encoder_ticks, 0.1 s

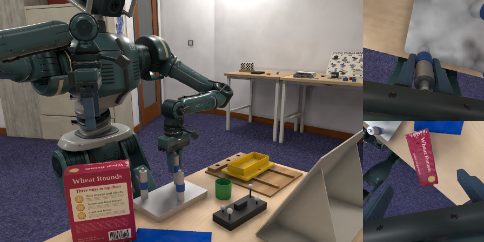R joints 105 65 -86 125 -74 101 9, 350 -251 1072, 0 0 -100, 80 -60 0, 110. L joints 56 31 -87 121 58 -92 89, 303 71 819, 0 0 -100, 0 -100 0, 27. Torso joints 404. Base. Camera 992 -625 1249, -66 70 -26, 73 68 -3
3239,2786,1075,3469,1201,3194,2148,110,2689,2399,1055,3426,2705,1000,3060,27,404,0,0,2048

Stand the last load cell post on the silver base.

3239,2786,1075,3469,1201,3195,2148,110,2684,2399,1051,3423,2698,1005,3059,0,404,0,0,2048
